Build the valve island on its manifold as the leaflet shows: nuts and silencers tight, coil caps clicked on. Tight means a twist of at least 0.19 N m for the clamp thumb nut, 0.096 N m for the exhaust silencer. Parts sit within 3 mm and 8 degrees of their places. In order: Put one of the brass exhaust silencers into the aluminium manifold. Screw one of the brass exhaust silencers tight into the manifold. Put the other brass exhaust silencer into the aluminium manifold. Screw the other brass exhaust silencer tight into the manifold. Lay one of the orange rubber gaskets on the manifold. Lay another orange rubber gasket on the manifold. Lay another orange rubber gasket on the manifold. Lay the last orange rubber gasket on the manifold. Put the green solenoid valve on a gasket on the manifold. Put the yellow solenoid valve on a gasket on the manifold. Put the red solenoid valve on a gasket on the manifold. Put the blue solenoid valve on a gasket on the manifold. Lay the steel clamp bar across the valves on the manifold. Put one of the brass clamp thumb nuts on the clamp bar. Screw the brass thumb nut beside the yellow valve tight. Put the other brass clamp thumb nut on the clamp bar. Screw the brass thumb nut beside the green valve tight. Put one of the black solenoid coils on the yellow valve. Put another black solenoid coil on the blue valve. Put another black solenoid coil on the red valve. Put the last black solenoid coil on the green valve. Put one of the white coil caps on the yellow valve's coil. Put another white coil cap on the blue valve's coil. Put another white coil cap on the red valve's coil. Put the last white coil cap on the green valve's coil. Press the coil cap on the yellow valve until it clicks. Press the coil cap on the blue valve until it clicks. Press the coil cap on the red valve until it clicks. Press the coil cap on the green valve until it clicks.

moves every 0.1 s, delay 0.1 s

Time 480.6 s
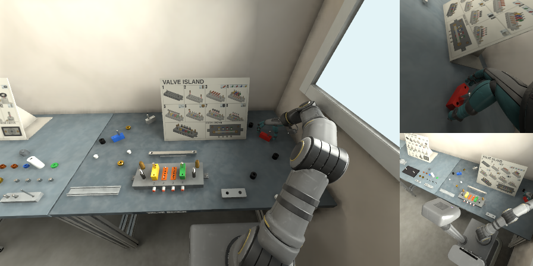C544 R585631383499600501427498569072t512497605i517581606m504581605e568570300

hold
hold
Rt500502500i500498500m500497500
Rt500505500i500496500m500495500
Rm500495500
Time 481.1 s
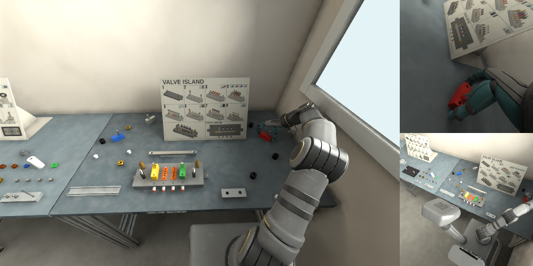C544 R585632383499600502427498569070t513498605i517580606m504580605e568570300

Rt500504500i500496500m500495500
Rt500504500i500496500m500495500
Rt500504500m500495500
Rt500504500i500496500m500495500
Rt500504500i501496500m500495500
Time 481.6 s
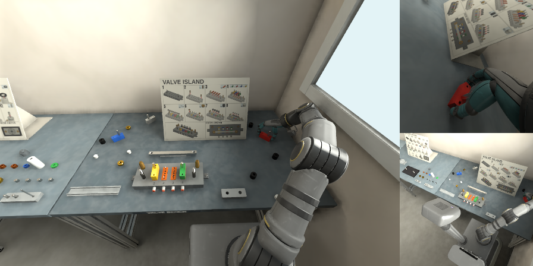C544 R585632383499600502427498568056t513505605i517574606m504573605e568570300

Rt500501500m499500500
Rt500499500i500496500m500501500
Rt500501500i500501500m500499500
Rt500506500i500497500m500497500
Rt500512500i500495500m500495500
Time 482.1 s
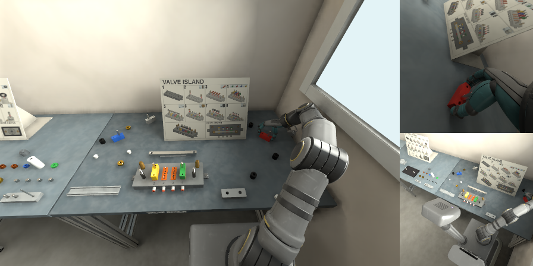C544 R585632383499600502427498568054t513505605i518572606m503571605e568570300

Rt501515499i500491499m500495499
hold
Rt501514499i499491499m500494499
hold
R499496499500499500500
R497489499500498500500
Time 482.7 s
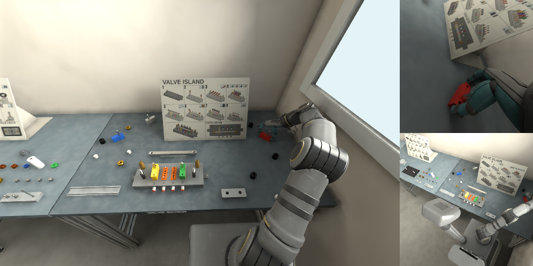C544 R585632383499600502427498568051t513507605i517570605m503571605e568570300

R493480496500495500500
R486472493500491500500
R476464488500486500500
R466457483500480500500
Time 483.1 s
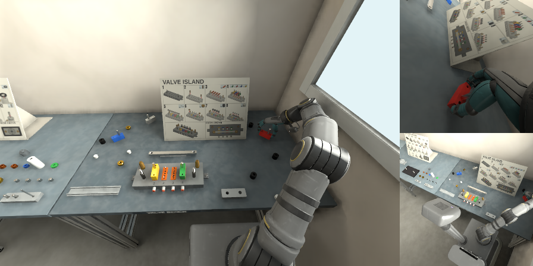C544 R582625381499600502423498563051t513507605i517570605m503571605e567569299

R456461478500475500500
R448473473500469500500
R441485470499465500500
R438492469499462500500
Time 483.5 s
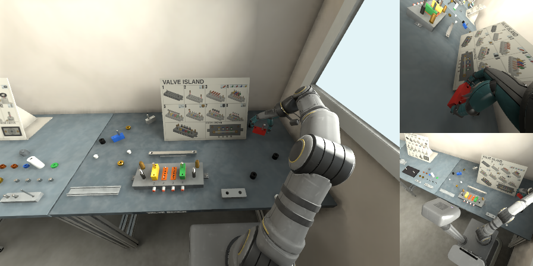C544 R567614374499600502408499538051t513507605i517570605m503571605e562563295

R438493469499462500500t499514499i500491500
R439494469499462501500
R439493468499462501500
R439493467499462501500
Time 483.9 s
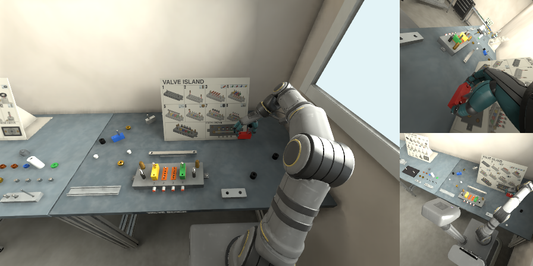C544 R546611363499600501400499496051t512507605i517570606m503571605e555558292

R439493467499462500500
R439493468499462500500
R439493468500462500500
R439492468500462501500
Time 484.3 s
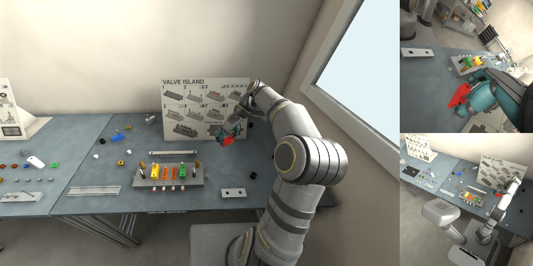C544 R526609352499600500412499453051t512507605i518570606m503571605e549555290

R439492468499462501500
R438493469499462500500
R438494470500463500500
R438495470500463500500
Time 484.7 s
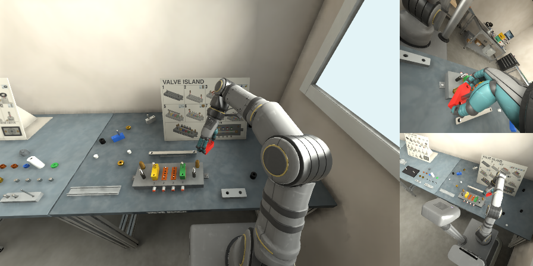C544 R505607341499600499440499420051t512507605i518570606m503571605e543555290

R438497469500463501500t502514499
R438501469499463501500
R445511472499467501500
R458527479500474500500
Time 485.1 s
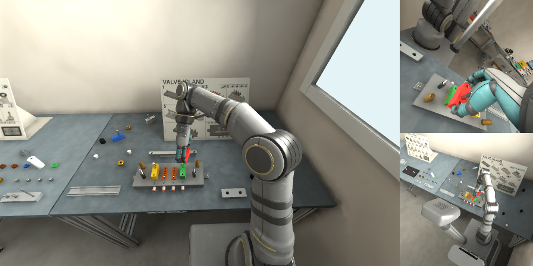C544 R484606331499600499480498402051t513507605i518570606m503571605e535558295

R472536485500483500500
R484536491500489500500
R491525494500494501500
R496513497
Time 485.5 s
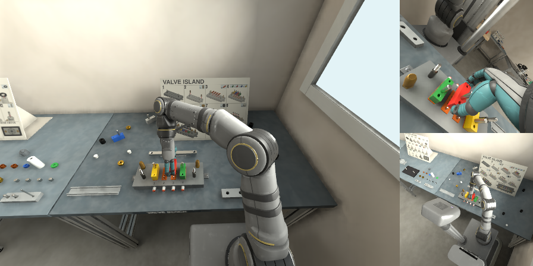C544 R475617326500600498501498400051t513507605i518570606m503571605e529562300

hold
hold
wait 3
R502499501
hold
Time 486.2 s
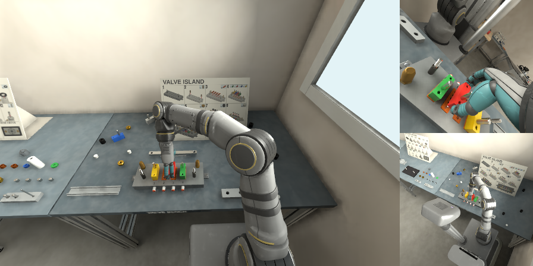C544 R474620325499600498502498400051t513507605i518570606m503571605e528563301

hold
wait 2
Rt499514499
hold
hold
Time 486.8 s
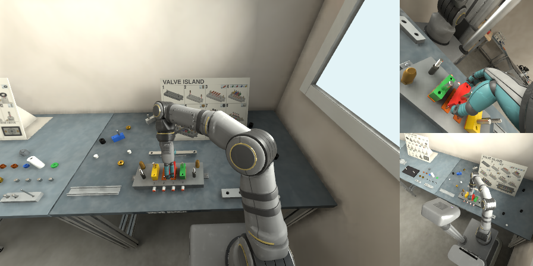C544 R474619326499600498502498400051t513507605i518570606m503571605e528562301

R502500502
R503502503
R503503503
R502505501
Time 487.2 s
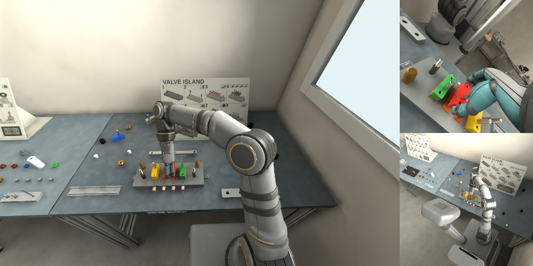C544 R474620326499600498502498400051t512507605i518570606m503571605e528563301

R502506500
R501506500
R502506500t502514499
R501506500
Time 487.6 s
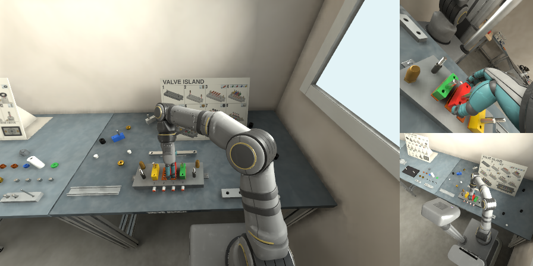C544 R475622326499600498502498400051t512507605i518570606m503571605e528563302

R501506500
R501505501
hold
hold
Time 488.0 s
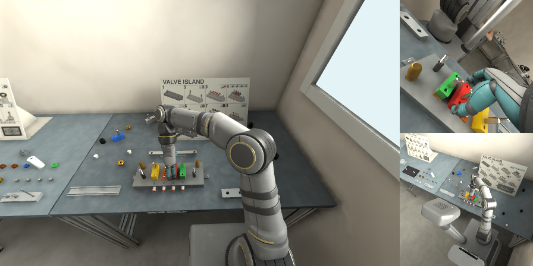C544 R475624326499600498502498400051t513507605i518570606m503571605e528563302

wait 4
Rt500507500i500496500m500497500
Rt501500500i500499500m500499500
Rt500499500i500501500m500501500
Rt500498500i500502500m500502500
Rt500496500i500505500m500506500
Rt500495500i500505500m500506500
Rt500495500i500506500m500506500
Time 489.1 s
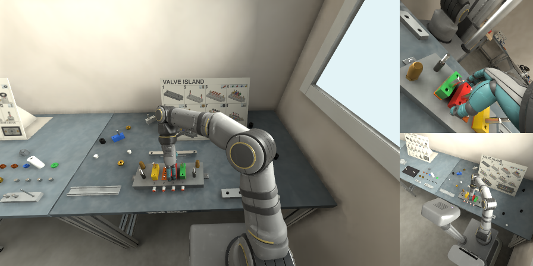C544 R475624326499600498502498400058t513504605i518574606m503574605e528563302

hold
hold
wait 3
R503485504500505500500t500498500i500503500m501503500
R506471509500512500500
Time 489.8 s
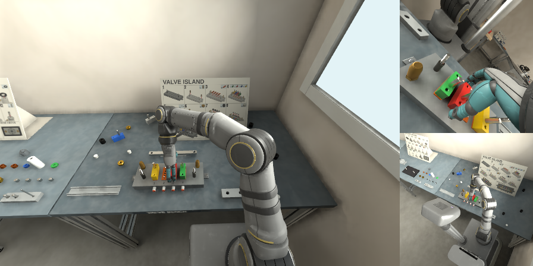C544 R475624326499600498502498400067t513499605i518578606m503579605e528563302

R511458519500527500500
R516457527500540500500m500501500
R519468535500550500500
R520483539500555500500
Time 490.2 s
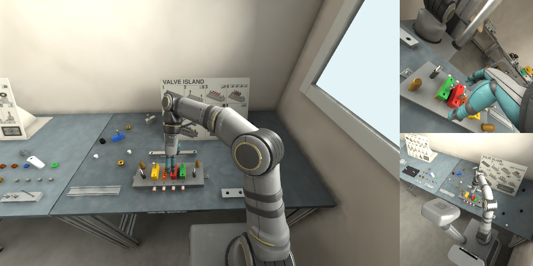C544 R477613331499600499477499403072t513497605i518582606m504581605e532561300

R520498541500556500500
R520507541500557500500
R520512540500556501500
R521515540500557501500
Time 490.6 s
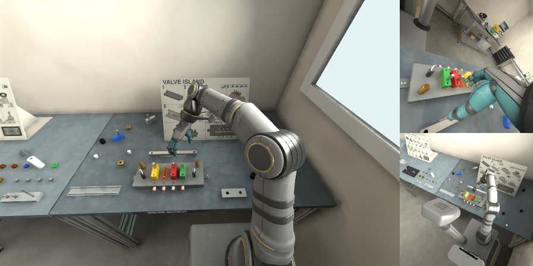C544 R484611347499600500418499443072t513497605i518582606m504581605e539557294

R520516540500557500500
R520516540501557500500
R519516539501555500500
R518516536501552500500
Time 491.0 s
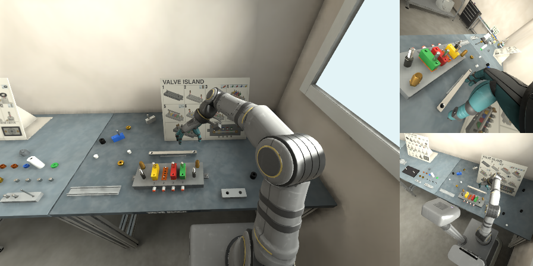C544 R490615359499600500400499497072t513497605i518582606m504581605e540554290

R514511526501537500500
R507506514
hold
hold
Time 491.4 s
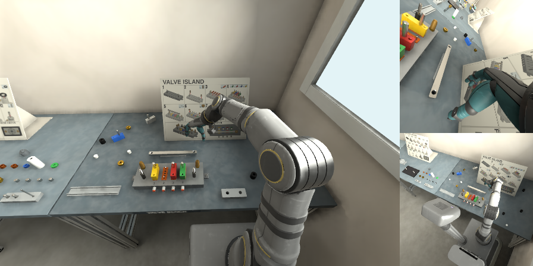C544 R495619369499600501410498543072t513497605i518582606m504581605e540553287

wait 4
R500500500
hold
hold
B500502500
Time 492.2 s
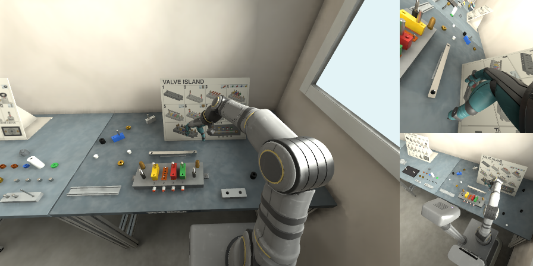C544 R494620369499600502410498544072t513497605i518582606m504581605e540553286

B499507500
R500500500 B498514500
B498523500
B497531500
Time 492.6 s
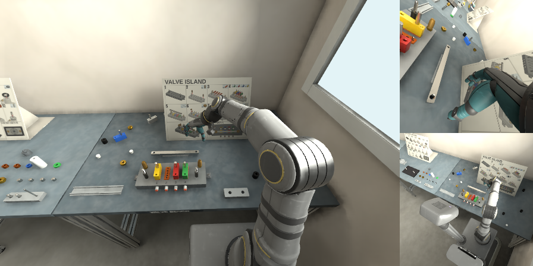C544 R494620369499600501410498544072t513497605i518582606m504581605e540553287

B496539500
B495545500
B495552500
B494557500
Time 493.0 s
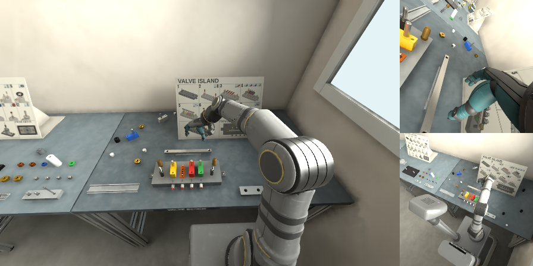C544 R494620369499600502410498544072t513497605i518582606m504581605e542553287

B493562500
B493567501
B492571501
B492573500
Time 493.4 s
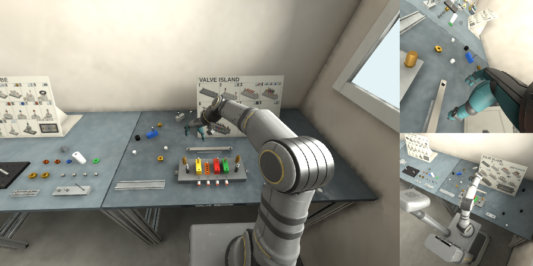C544 R494620369499600502410498544072t513497605i518582606m504581605e543553287

B492574500
B492575500
B492576500
B492575500
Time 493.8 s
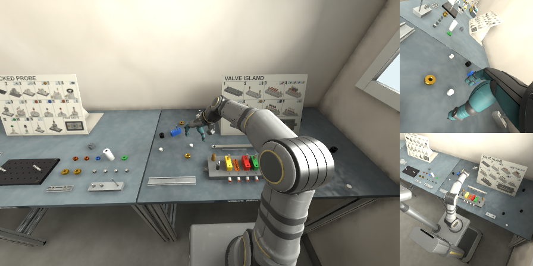C544 R494620369499600501410498544072t513497605i518582606m504581605e543553287

B492573500
B492570500
B493566501
B494562501
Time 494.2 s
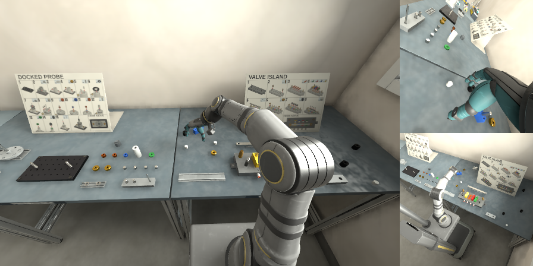C544 R494620369499600502410498544072t513497605i518582606m504581605e543553287

B494557500
B495551500
B495544500
B496537500
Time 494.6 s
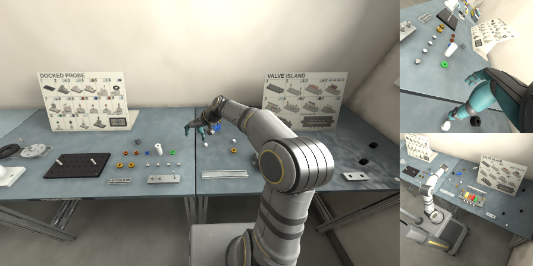C544 R495620369499600502410499544072t513497605i518582606m504581605e542553287

B497530500
B498522500
B498514500
hold
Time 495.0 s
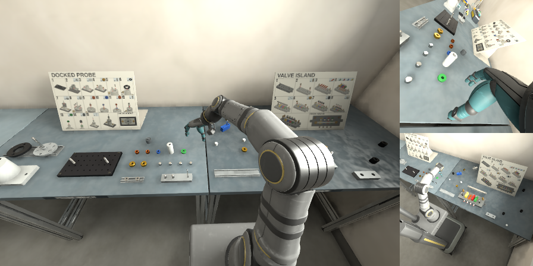C544 R495620369499600502410499544072t513497605i518582606m504581605e541553286

hold
hold
hold
hold
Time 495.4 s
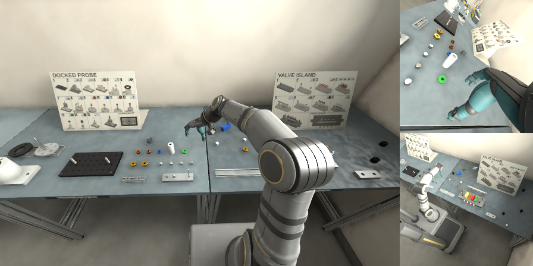C544 R494620369499600502410498544072t513497605i518582606m504581605e539553286

R513494509500516500500
R525489519500533500500
R535485526500547500500
R538486529500551500500
